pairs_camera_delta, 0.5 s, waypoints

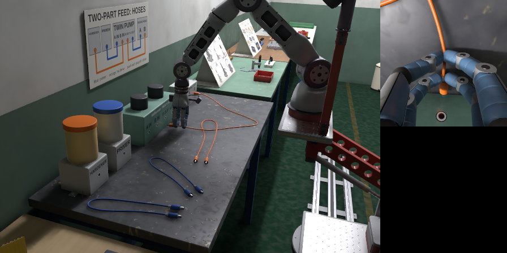R -43 -10 1604, -4 92 39, -22 37 -90, 0, tips 18 -6 147, 18 7 147, -18 9 147, -18 -10 146. Base. Camera 654, 4 -92 -39

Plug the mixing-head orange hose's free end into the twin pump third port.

position x=+0 y=-4 z=-2 rotation rx=+0.1 ry=+0.7 rz=+0.6 thumb thumb_x=+1 thumb_y=+12 thumb_z=-6 index index_x=+0 index_y=-18 index_z=-10 middle middle_x=+0 middle_y=-18 middle_z=-9 ring ring_x=+0 ring_y=+18 ring_z=-9 | base forward=+0 left=+0 turn_left=+0.0
